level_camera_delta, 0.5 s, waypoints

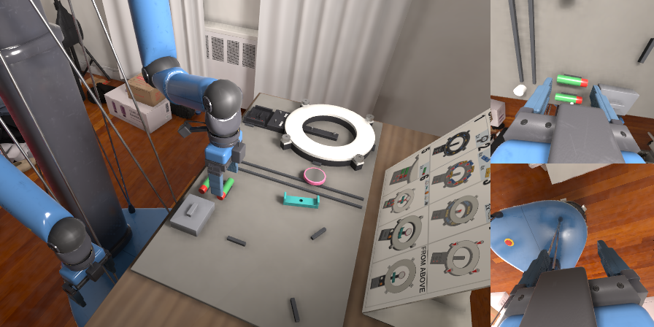R -370 839 417, 0 100 0, -47 0 -88, 94. L -33 578 558, 0 100 0, -39 0 -92, 75. Base. Camera 1393, 2 69 73, 100 -3 0

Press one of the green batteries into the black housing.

R500500500 L499520499500500500500 B500500500
